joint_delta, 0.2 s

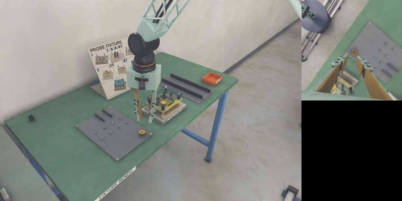R joints 0 41 103 -1 36 61, 802 0 103, 0 -1 -100, 87 50 0, 39. Torso joints 155. Base. Camera 277 534 710, 55 -60 -57, -73 -68 1

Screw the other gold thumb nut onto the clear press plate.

R494506503512490422501 B500500500
